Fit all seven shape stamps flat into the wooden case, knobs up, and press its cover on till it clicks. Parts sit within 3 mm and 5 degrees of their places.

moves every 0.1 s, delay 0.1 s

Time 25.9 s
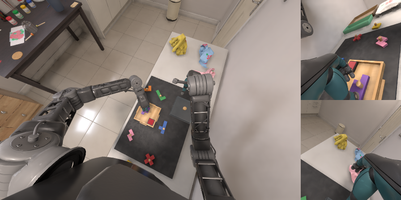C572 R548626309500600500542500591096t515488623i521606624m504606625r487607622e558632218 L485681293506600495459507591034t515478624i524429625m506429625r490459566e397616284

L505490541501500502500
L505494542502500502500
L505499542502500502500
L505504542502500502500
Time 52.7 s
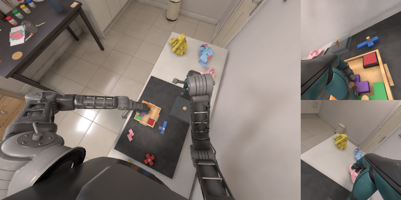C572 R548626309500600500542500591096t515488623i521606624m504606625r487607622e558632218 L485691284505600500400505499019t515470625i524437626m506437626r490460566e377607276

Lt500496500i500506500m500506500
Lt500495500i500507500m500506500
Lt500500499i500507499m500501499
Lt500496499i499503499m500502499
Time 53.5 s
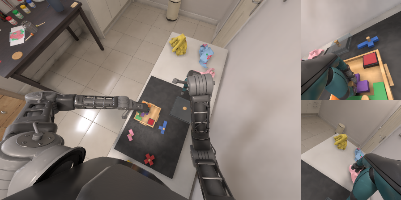C572 R548626309500600500542500591096t515488623i521606624m504606625r487607622e558632218 L485691284505600500400505499006t515465624i524444625m506443625r490460564e377607276

Lt500496499r500499498
Lm500503499
hold
L500500500500501500500
L500500501
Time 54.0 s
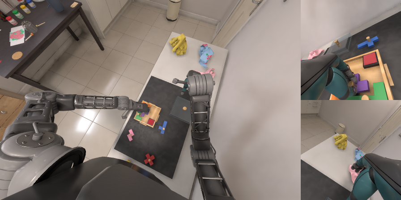C572 R548626309500600500542500591096t515488623i521606624m504606625r487607622e558632218 L485691284505600500400505499007t515466624i524444625m507443626r490459561e377607276

L500499502500502500500t500495499i499502499r500500499
L500500503500503500500
L501500504500503500500
L501500505500503499500
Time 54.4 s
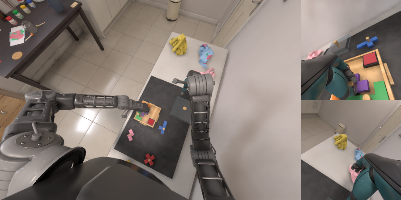C572 R548626309500600500542500591096t515488623i521606624m504606625r487607622e558632218 L485691284505600500400505502007t515465624i524444625m507443626r490459560e377606278

L501499505500503500500
L499499505500502500500
L500500503r500499499
L499500503
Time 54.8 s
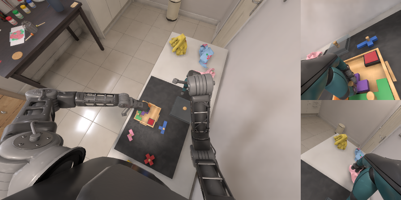C572 R548626310500600500542500591096t515488623i521606624m504606625r487607622e558632218 L485691286505600500400505506007t515465624i523444625m507443626r490459560e378605279

L499500503
L498500504
hold
hold
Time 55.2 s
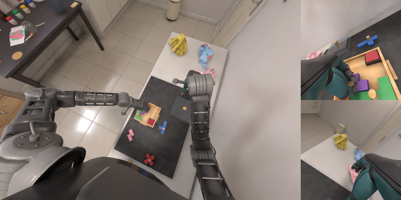C572 R548626309500600500542500591096t515488623i521606624m504606625r487607622e558632218 L484691288505600500400505506007t515465624i523444625m507443626r490458559e378604280

L500500500
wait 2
L500501501
hold
L501501501
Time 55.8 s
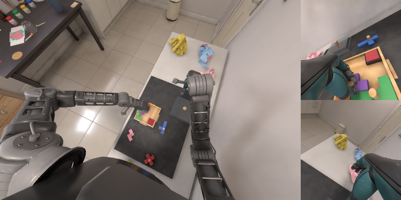C572 R548626309500600500542500591096t515488623i521606624m504606625r487607622e558632218 L484691288505600500400505506007t515465624i523444625m507443626r490458559e378604280

Li500502500
Lt500499500i500501500m500501500
Lt500501500i500499500m500499500
Lt500503500i500497500m500497500
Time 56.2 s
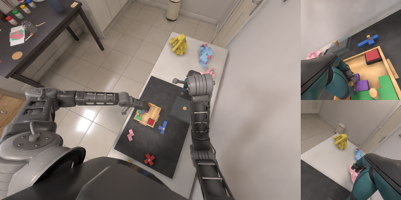C572 R548626309500600500542500591096t515488623i521606624m504606625r487607622e558632218 L485691288505600500400505506007t515466625i524444626m507443626r490458559e379605280

Lt500505500i500494500m500495500
Lt500508500i500491500m500490500r500501503
Lt500505500m500493500r500501505
Lt500502500
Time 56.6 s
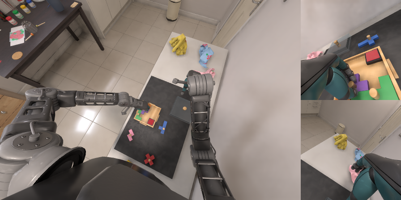C572 R548626309500600500542500591096t515488623i521606624m504606625r487607622e558632218 L485691288505600500400505506018t515471625i524438626m507437626r490458560e379605280

Lr500501504
hold
hold
hold
L500497500t500503500i500497500m500497500
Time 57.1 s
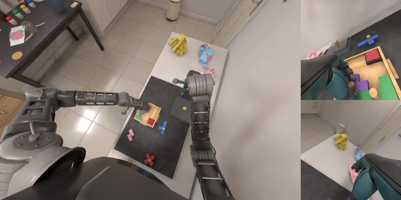C572 R548626309500600500542500591096t515488623i521606624m504606625r487607622e558632218 L485691288505600500400505506025t515473625i524434626m507433626r490460566e379605280

L500494500
L500488501i500497500
L499483501
L499476499500503500500
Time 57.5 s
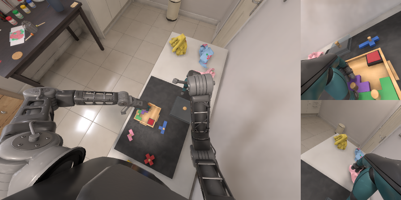C572 R548626309500600500542500591096t515488623i521606624m504606625r487607622e558632218 L484688288505600500400505506030t515476625i524430626m507430626r490460566e378604280

L497473495500505500500
L491478482500508500500
L484488469500510500500
L481495461499511500500
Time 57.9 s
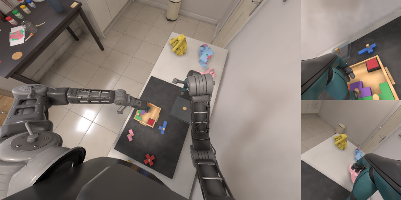C572 R548626310500600500542500591096t515488623i521606624m504606625r487607622e558632218 L482679284505600500401505514031t515476625i524430626m507430626r490460566e374598280

L481496460499511500500
L482497461499511500500
L481498460500510500500
L481499460500510500500
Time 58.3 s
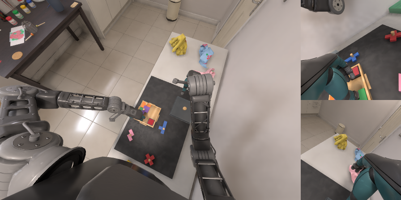C572 R548626309500600500542500591096t515488623i521606624m504606625r487607622e558632218 L474677268505600499404505529031t515476625i524430626m507430626r490460566e369593277

L481500460500511500500
L480502461499511500500
L480505461499511501500
L481508462500511501500
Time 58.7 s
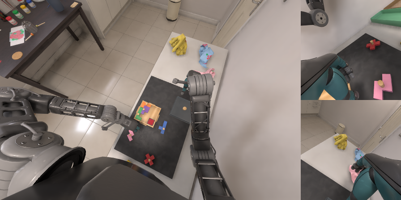C572 R548626309500600500542500591096t515488623i521606624m504606625r487607622e558632218 L466678252505600498410505543031t515476625i524430626m507430626r490460566e364589274

L483512466500510500500
L489520478500509500500
L496527491500507500500e509515504
L501527499500504500500
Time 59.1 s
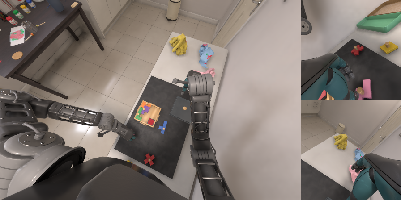C572 R548626309500600500542500591096t515488623i521606624m504606625r487607622e559632218 L460684240504600498416505555031t515476625i524430626m507430626r490460566e363590271

L501521500
L499514499
L499509499
hold
